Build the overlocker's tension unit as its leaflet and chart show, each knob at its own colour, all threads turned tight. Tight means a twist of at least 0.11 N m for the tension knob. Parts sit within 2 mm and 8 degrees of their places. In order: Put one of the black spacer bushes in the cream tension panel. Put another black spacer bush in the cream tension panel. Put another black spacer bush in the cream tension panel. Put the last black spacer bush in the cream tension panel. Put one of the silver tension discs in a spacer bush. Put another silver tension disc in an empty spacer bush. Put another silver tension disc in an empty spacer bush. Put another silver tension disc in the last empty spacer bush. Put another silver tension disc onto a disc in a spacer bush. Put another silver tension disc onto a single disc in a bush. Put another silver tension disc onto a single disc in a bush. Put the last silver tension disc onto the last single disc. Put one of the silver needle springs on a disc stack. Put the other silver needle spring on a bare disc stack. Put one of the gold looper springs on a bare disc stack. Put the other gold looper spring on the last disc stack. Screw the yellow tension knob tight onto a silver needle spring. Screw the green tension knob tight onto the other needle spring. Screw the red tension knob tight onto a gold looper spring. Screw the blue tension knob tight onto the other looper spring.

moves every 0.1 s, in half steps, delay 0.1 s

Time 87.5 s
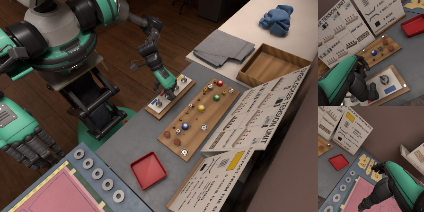C555 R428602296499600501577501436096t515488623i521606624m504606625r487607622l472604602e335595303 L508659379495600495424500565023t517480607i517427608m507457574r490459563l478461559e489636480

L592490545503500497500r500500502l501500501e509456544
L593496544r500500502
L593500544501500497500
L593502544503500497500r500501501
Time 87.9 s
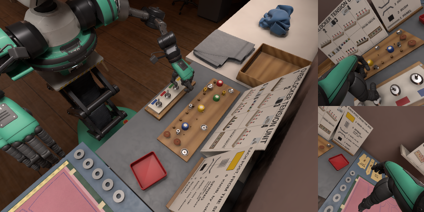C555 R428602296499600501577501436096t515488623i521606624m504606625r487607622l472604602e335595303 L526659388497600496424500565023t517480607i517427608m507456574r490459565l479461559e490628488

L593504544r500501501
L593504544503498497500
L593506544
L591506543503500497500
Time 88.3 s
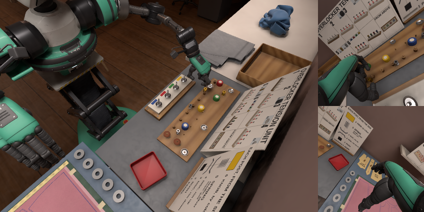C555 R428602296499600500577501436096t515488623i521606624m504606625r487607622l472604602e335595303 L546660397498600498424500565023t517480607i517427608m507456574r490460566l479461559e491624490

L578508538
L562506531501500497500
L541504522
L524500512
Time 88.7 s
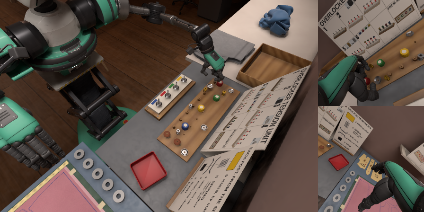C555 R428602296499600500577501436096t515488623i521606624m504606625r487607622l472604602e335595303 L560661404499600500424500565023t517480607i517427608m507456574r490460566l479461559e492624488

hold
hold
hold
L502528499
